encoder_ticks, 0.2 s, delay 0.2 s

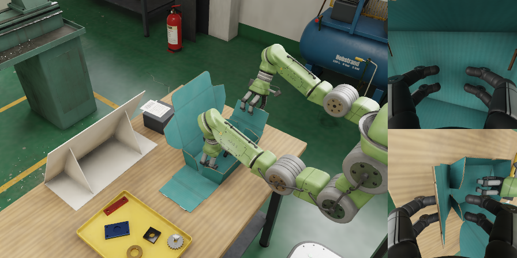R joints 5 9 70 29 84 -138 -33, 581 -119 115, 1 51 -86, 1 86 51, 44, tips 18 -30 130, 18 30 130, -18 30 131, -18 -30 131. L joints -5 10 53 38 57 -123 -40, 585 94 8, 1 -24 -97, 0 97 -24, 44, tips 18 30 130, 18 -30 131, -18 -30 131, -18 30 131. Torso joints 670. Base. Camera 74 871 1018, 47 -57 -67, -77 -63 0
2110,2153,2843,2375,3005,483,1673,44,18,-30,130,18,30,130,-18,30,131,-18,-30,131,1992,2167,2653,2476,2691,647,1598,44,18,30,130,18,-30,131,-18,-30,131,-18,30,131,670,0,0,2048

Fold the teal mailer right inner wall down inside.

1973,2203,2855,2354,2929,512,1773,43,18,-30,131,18,30,130,-18,30,131,-18,-28,130,1995,2167,2647,2475,2694,652,1590,46,18,32,131,18,-30,131,-18,-30,131,-18,31,131,670,0,0,2048
